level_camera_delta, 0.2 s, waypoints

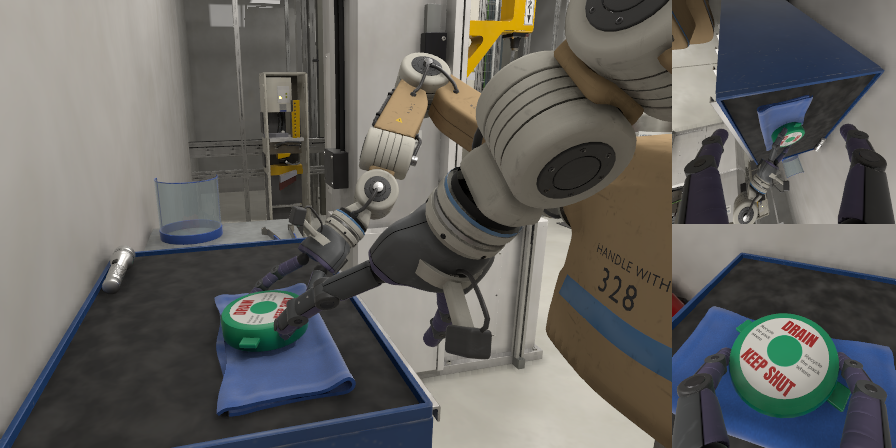R -99 307 636, -67 64 -36, -47 0 88, 116, tips 0 -67 147, 0 66 147. L 25 205 386, -41 78 48, -91 -28 -32, 126, tips 0 74 146, 0 -74 146. Camera 355, 0 27 96, 100 1 0

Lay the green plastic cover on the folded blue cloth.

R501505500500500500485t500518503i500470503 Lt500501500i500500500
